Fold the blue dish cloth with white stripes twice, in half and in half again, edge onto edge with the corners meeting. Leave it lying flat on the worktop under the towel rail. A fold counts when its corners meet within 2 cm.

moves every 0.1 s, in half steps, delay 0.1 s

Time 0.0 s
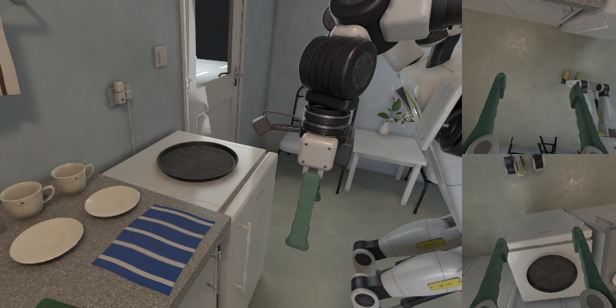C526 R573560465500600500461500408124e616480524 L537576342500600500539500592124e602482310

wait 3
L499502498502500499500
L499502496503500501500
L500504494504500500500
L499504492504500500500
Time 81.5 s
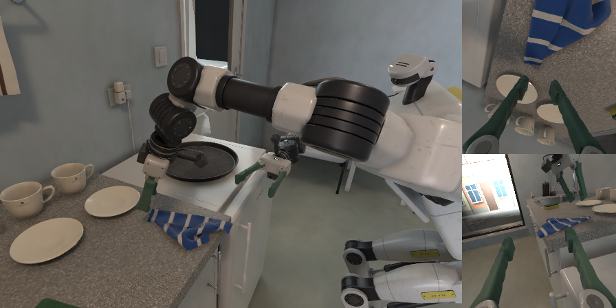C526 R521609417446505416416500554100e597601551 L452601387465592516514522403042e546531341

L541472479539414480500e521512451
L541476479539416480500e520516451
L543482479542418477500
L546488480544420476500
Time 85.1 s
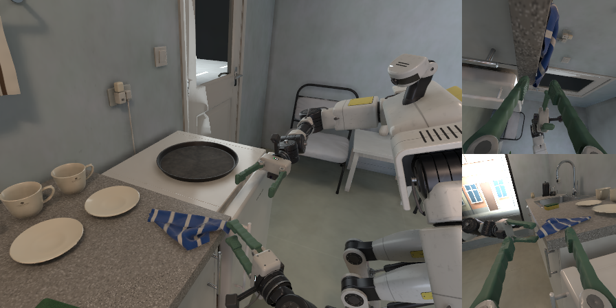C526 R521609417446505416416500554100e597601551 L504622386450500587500400500039e617638310

hold
L499500503
hold
hold
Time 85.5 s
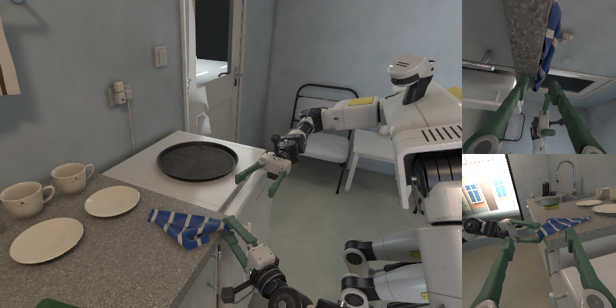C526 R521609417446505416416500554100e597601551 L503622388450500587500400500039e616638310

L500500500500500500461
L502500499
L501500497
hold
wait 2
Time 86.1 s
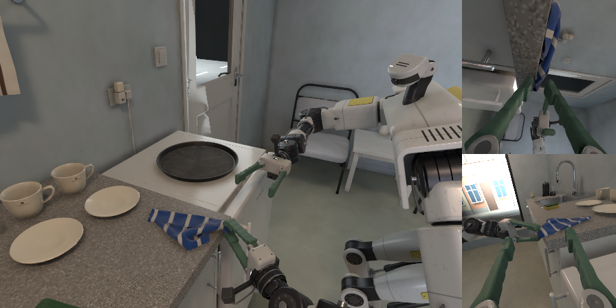C526 R521609417446505416416500554100e597601551 L503622387450500587500400500007e616638310

hold
hold
hold
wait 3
L498492501491500495500
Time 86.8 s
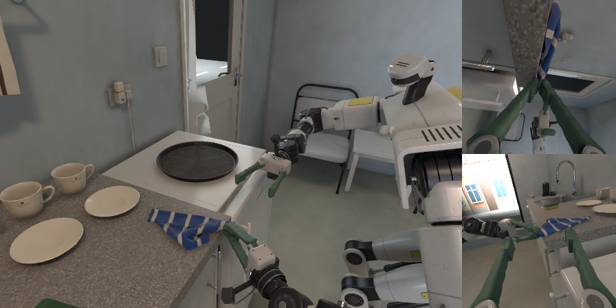C526 R521609417446505416416500554100e597601551 L503622387450500587500400500001e616638310

L496482500483500490500
L494474500475500486500
L492468501472500483500
L493472498474500484500
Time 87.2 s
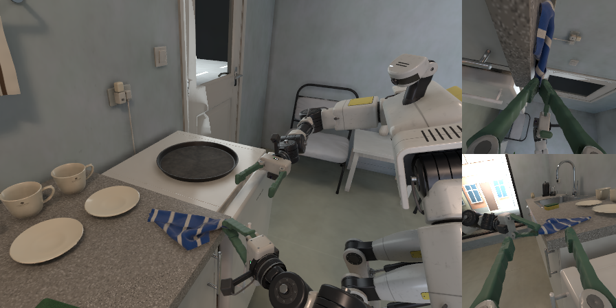C526 R521609417446505416416500554100e597601551 L502618388451516585492401514001e608627302

L495478498480500488500
hold
L500496500497500499500
L500500500
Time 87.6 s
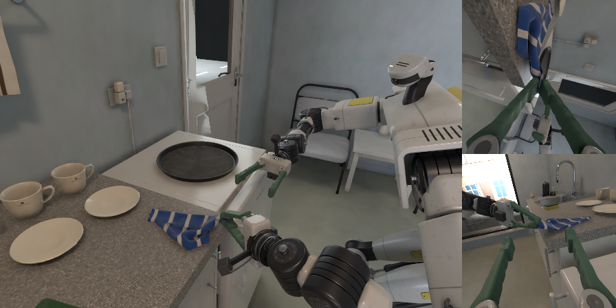C526 R521609417446505416416500554100e597601551 L502614387452529583485404525001e603619298

hold
L498498501496500501500
L496486500484502508500
L491470499470504516500
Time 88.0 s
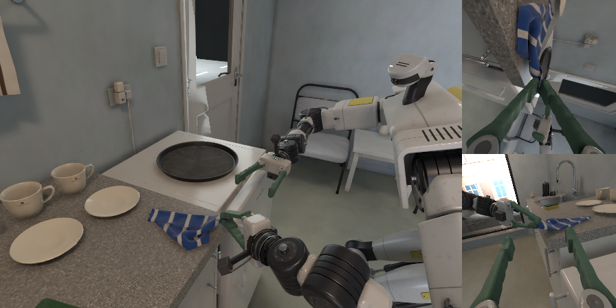C526 R521609417446505416416500554100e597601551 L501613387452532581488406531001e601617297

L483452500462508519500
L477440501459510521500
L472438500459510521500
L468440500459512521500
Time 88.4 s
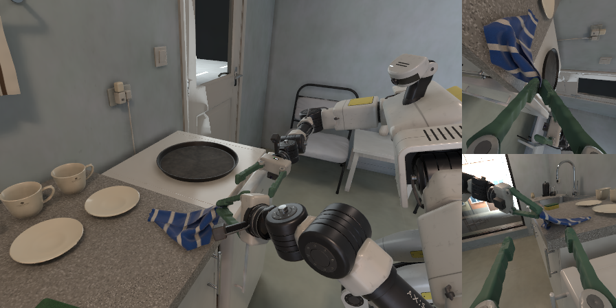C526 R521609417446505416416500554100e597601551 L497602387451546574503416554001e589595293

L464442501457514521500
L460442503457516521500
L458444502456518520500
L458446502456522520500
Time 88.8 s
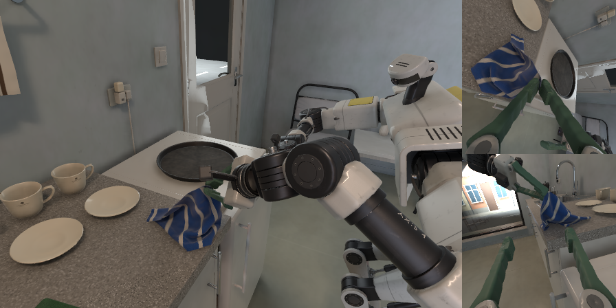C526 R521609417446505416416500554100e597601551 L489589388450560562523440577001e579563295

L456450502454524520500
L451450502454526520500
L449450503452528521500
L451454502452530519500e470402572
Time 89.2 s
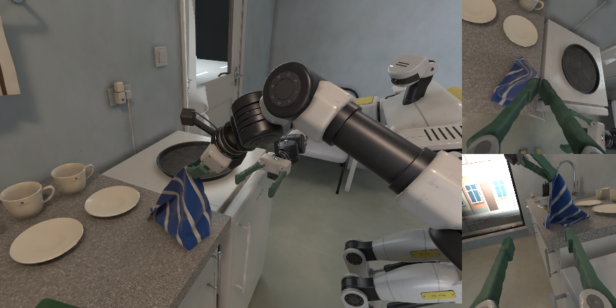C526 R521609417446505416416500554100e597601551 L478578388451572549546474585001e572535307

L460464501452532519500e475416572
L472476500455532516500
L485486500471520509500
hold
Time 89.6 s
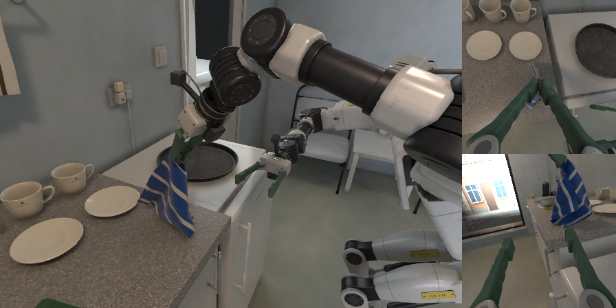C526 R521609417446505416416500554100e597601551 L471571389451581534567509574001e568520321

hold
hold
hold
hold
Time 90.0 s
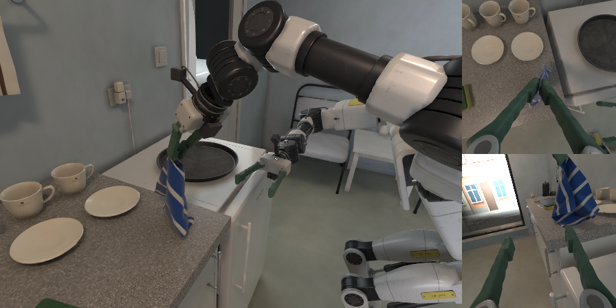C526 R521609417446505416416500554100e597601551 L470571388451581533567510573001e568520321

hold
hold
hold
hold
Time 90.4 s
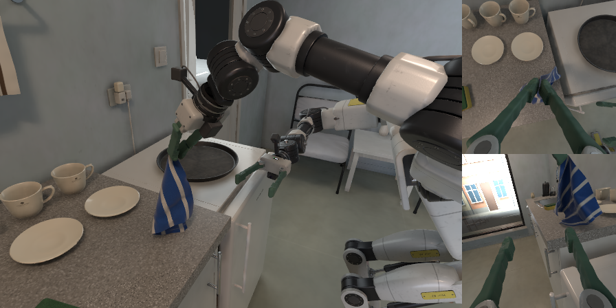C526 R521609417446505416416500554100e597601551 L470571388451581533567510574001e568520321

hold
hold
hold
hold
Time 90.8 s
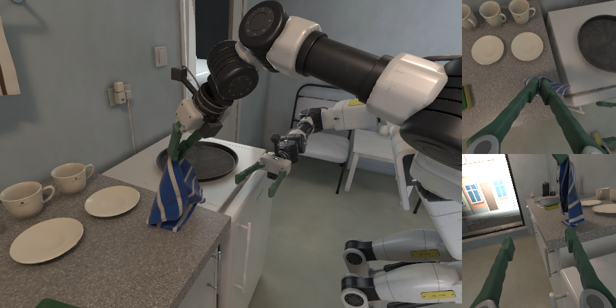C526 R521609417446505416416500554100e597601551 L470571388451581533567510574001e568520321

hold
hold
hold
hold
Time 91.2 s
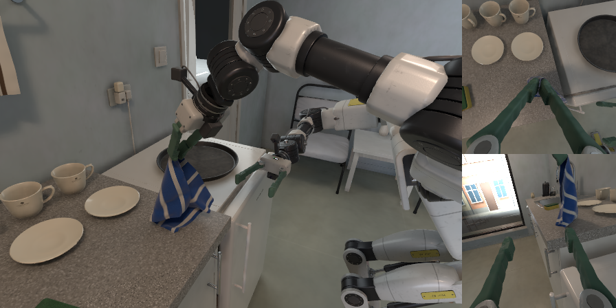C526 R521609417446505416416500554100e597601551 L470571388451581533567510574001e568520321

hold
hold
hold
hold
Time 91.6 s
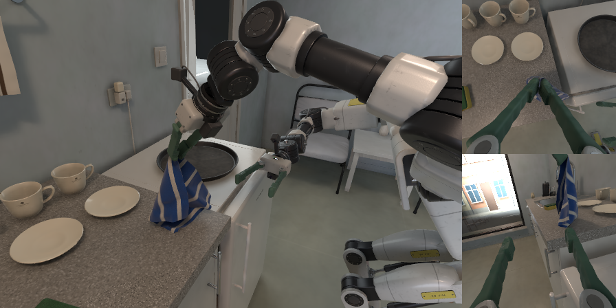C526 R521609417446505416416500554100e597601551 L470571388451581533567510574001e568520321

hold
hold
hold
hold
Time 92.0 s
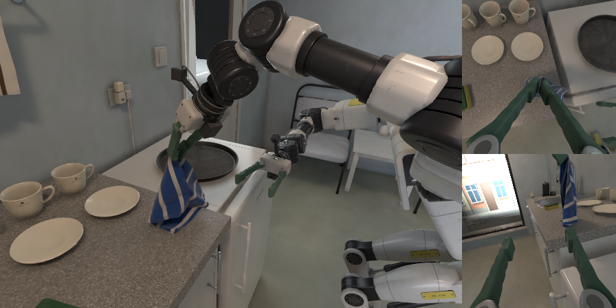C526 R521609417446505416416500554100e597601551 L470571388451581533567510574001e568520321

hold
hold
hold
hold
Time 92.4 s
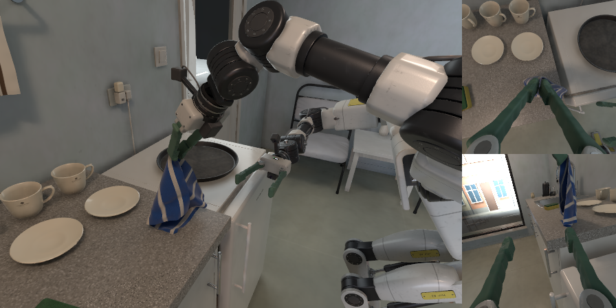C526 R521609417446505416416500554100e597601551 L470571388451581533567510574001e568520321

hold
hold
hold
hold
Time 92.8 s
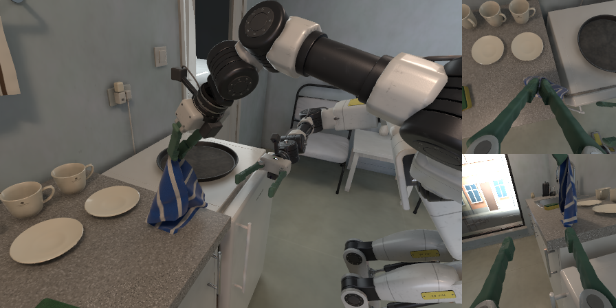C526 R521609417446505416416500554100e597601551 L470571388451581533567510574001e568520321

hold
hold
hold
hold
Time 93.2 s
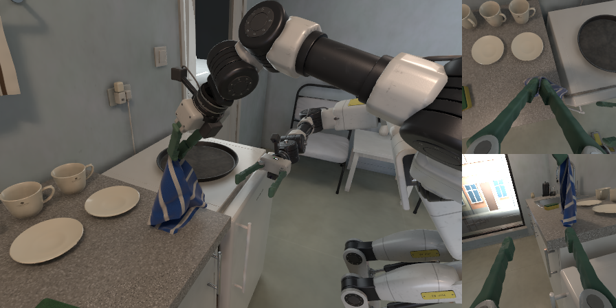C526 R521609417446505416416500554100e597601551 L470571388451581533567510574001e568520321

hold
hold
hold
hold
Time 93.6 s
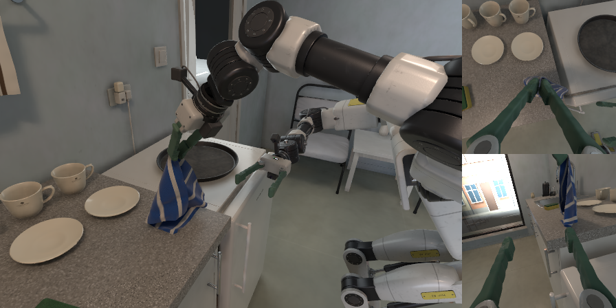C526 R521609417446505416416500554100e597601551 L470571388451581533567510574001e568520321

hold
hold
hold
hold
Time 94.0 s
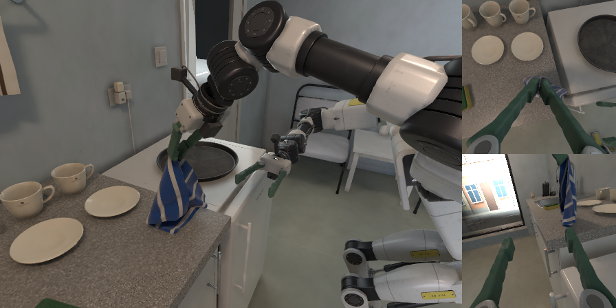C526 R521609417446505416416500554100e597601551 L470571388451581533567510574001e568520321

hold
hold
hold
R502492499e502498499 L502492499e504492499
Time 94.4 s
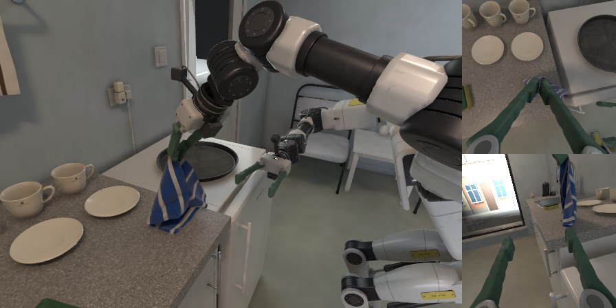C526 R521609417446505416416500554100e597601551 L470571388451581533567510574001e568520321

R502478499e509496496 L502478499e509474501
R500464500501500502500e515490494 L502462499501500502500e512454502
R500454500e514482492 L503450501e513446506
R500448500e512476493 L502448499e510446509
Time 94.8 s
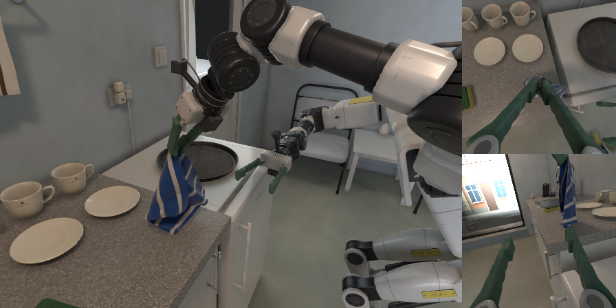C526 R521603417446505416416499554100e599598550 L471564388451580533567511574001e571511321

R500452500e510474494 L500454500e507450508
R500458500e509472494 L498460501e507454506
R500464500e509472494 L498464501e504458505
R498462501e509472494 L500462500e504458505
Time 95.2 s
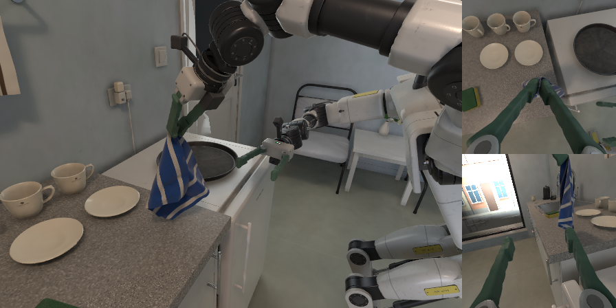C526 R521592417446505416416499554100e601592548 L471554388451580533567511574001e572501323

R498462501e509472494 L500462500e506458504
R500464500e509472494 L500464500e504458505
R500464500e510474492 L498464501e504458505
R500472500e512478491 L498472501e501460504
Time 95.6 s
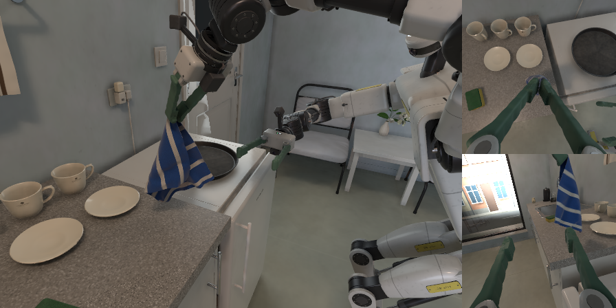C526 R521584417446505416416499554100e603586547 L471546388451580533567511574001e573491324

R500488500499500498500e510492494 Le502474499
Re505504496 L499500498
L499502498500500500500
hold
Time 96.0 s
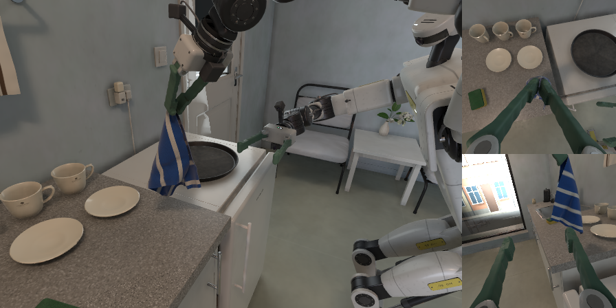C526 R521582417446505416416500554100e604586546 L470544388451580533567511574001e573488324

hold
L501496502
hold
hold
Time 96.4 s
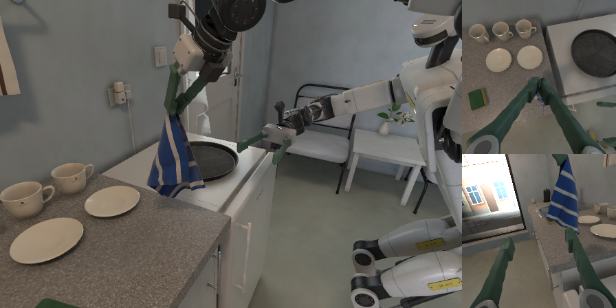C526 R521581417446505416416500554100e604586546 L471543388451580533567511574001e573488324

hold
hold
hold
hold
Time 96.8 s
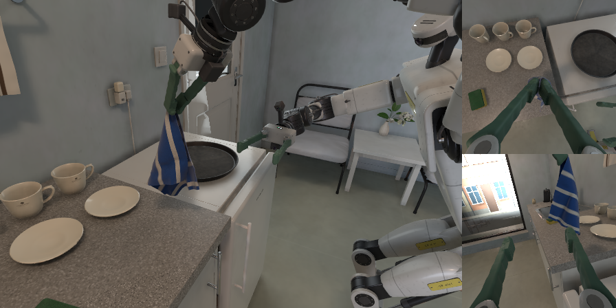C526 R521581417446505416416500554100e604586546 L470543388451580533567511574001e573488324

hold
hold
hold
hold
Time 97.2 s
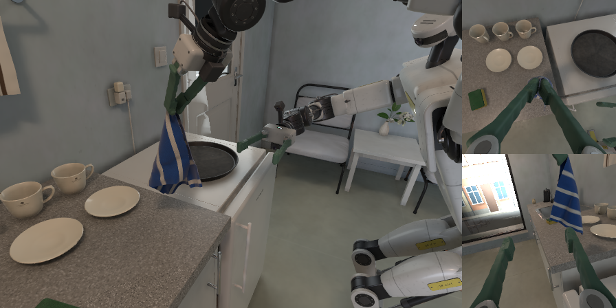C526 R521581417446505416416500554100e604585546 L470543388451580533567511574001e573488324

hold
hold
hold
hold
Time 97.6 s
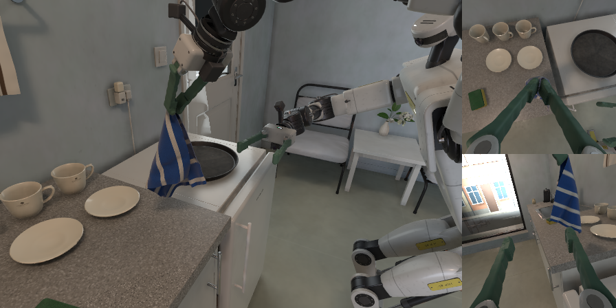C526 R521581417446505416416500554100e604585546 L470543388451580533567511574001e573488324

hold
hold
hold
hold
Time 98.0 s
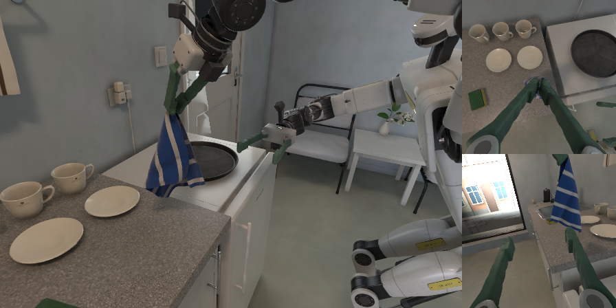C526 R521581417446505416416500554100e604585546 L470543388451580533567511574001e573488324

hold
hold
hold
hold
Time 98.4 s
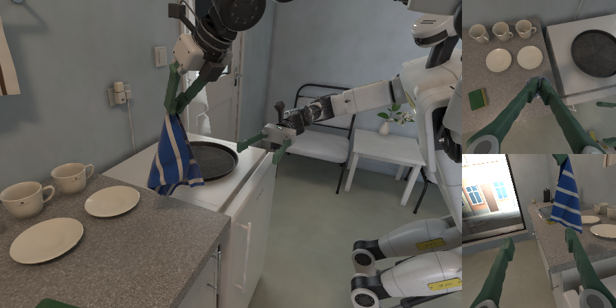C526 R521581417446505416416500554100e604585546 L470543388451580533567511574001e573488324

hold
hold
hold
hold
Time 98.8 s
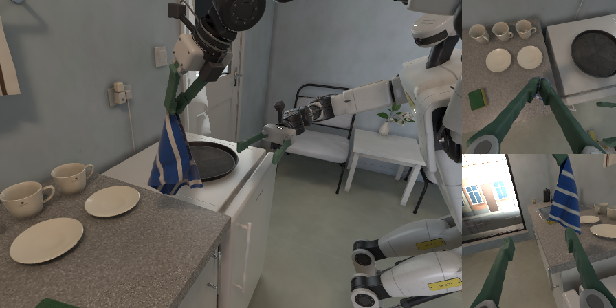C526 R521581417446505416416500554100e604585546 L470543388451580533567511574001e573488324

hold
hold
hold
hold
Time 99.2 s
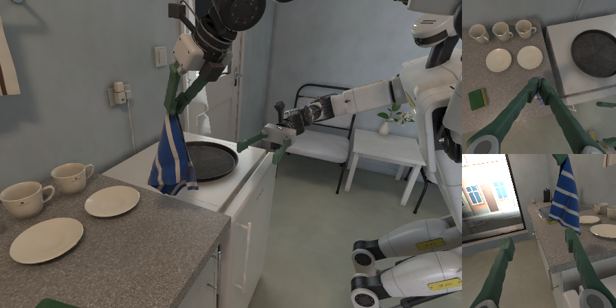C526 R521581417446505416416500554100e604585546 L470543388451580533567511574001e573488324

hold
hold
hold
hold
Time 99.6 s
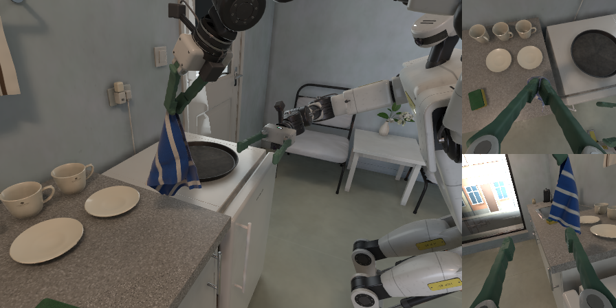C526 R521581417446505416416500554100e604585546 L470543388451580533567511574001e573488324

hold
hold
hold
hold
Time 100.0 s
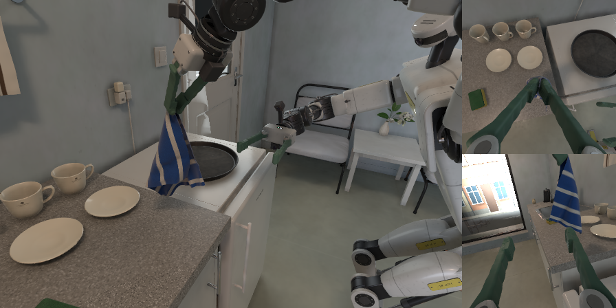C526 R521581417446505416416500554100e604585546 L470543388451580533567511574001e573488324

hold
hold
hold
hold
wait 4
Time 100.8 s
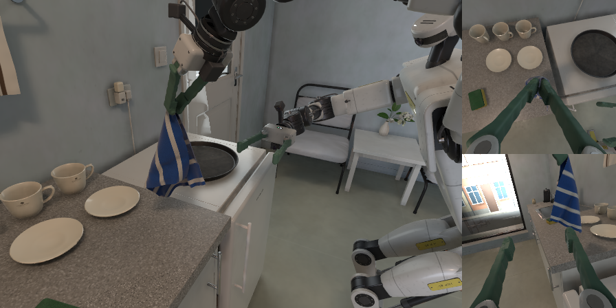C526 R521581417446505416416500554100e604585546 L470543388451580533567511574001e573488324

hold
hold
hold
hold
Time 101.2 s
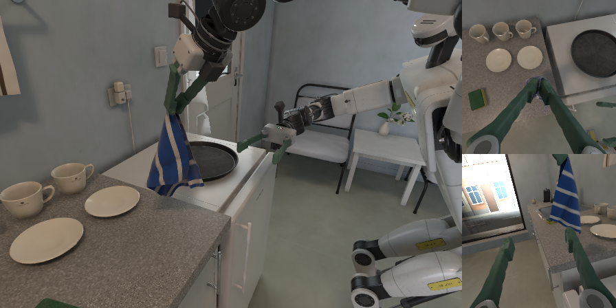C526 R521581417446505416416500554100e604585546 L470543388451580533567511574001e573488324

hold
hold
hold
hold
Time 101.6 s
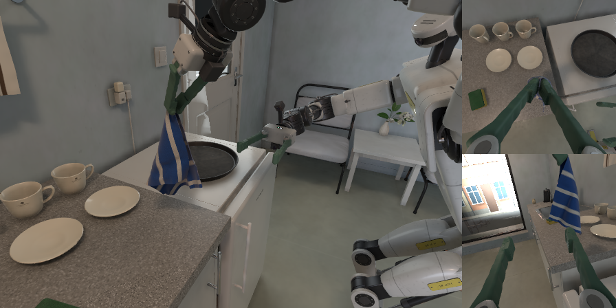C526 R521581417446505416416500554100e604585546 L470543388451580533567511574001e573488324

hold
hold
hold
Re497488503
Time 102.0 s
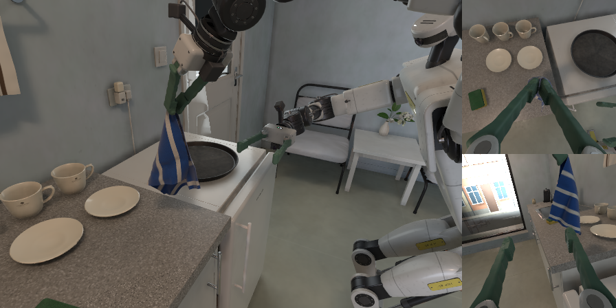C526 R521581417446505416416500554100e604585546 L470543388451580533567511574001e573488324

Re489466511
R500500500e484450513
Re483444511
Re484444508
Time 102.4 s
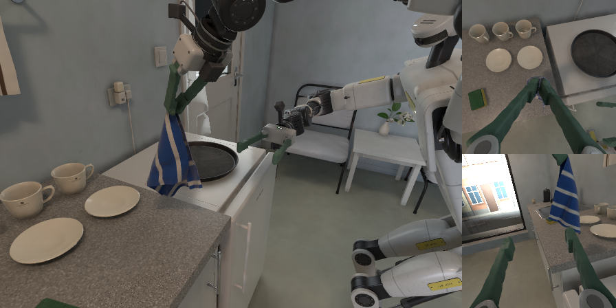C526 R521581417446505416416500554100e601576548 L470543388451580533567511574001e573488324

Re484444504
Re485442500
Re486442497
Re488446496
